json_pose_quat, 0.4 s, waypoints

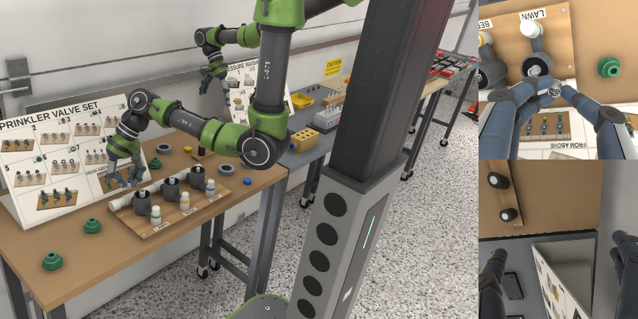R 643 -224 171, 0 0 -100, 100 0 0, 126, tips 0 -75 146, 12 74 147, -12 74 147. L 398 360 129, -2 -5 -100, 24 97 -5, 6, tips 0 10 145, 12 -14 146, -12 -11 146. Camera -433 893 792, 55 -67 -50, -73 -67 11
{"right": {"position": [0.643, -0.224, 0.171], "rotation": [0.001, -0.707, -0.707, 0.001], "gripper": 0.126, "thumb": [0.000, -0.075, 0.146], "index": [0.012, 0.074, 0.147], "middle": [-0.012, 0.074, 0.147]}, "left": {"position": [0.398, 0.360, 0.129], "rotation": [0.006, -0.121, -0.992, 0.025], "gripper": 0.006, "thumb": [0.000, 0.010, 0.145], "index": [0.012, -0.014, 0.146], "middle": [-0.012, -0.011, 0.146]}}

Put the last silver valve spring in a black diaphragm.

{"right": {"rotation": [0.000, -0.707, -0.707, 0.000]}, "left": {"position": [0.388, 0.192, 0.127], "rotation": [0.007, -0.122, -0.992, 0.029], "gripper": 0.000, "thumb": [0.000, 0.006, 0.143], "index": [0.012, -0.009, 0.145], "middle": [-0.012, -0.009, 0.145]}}
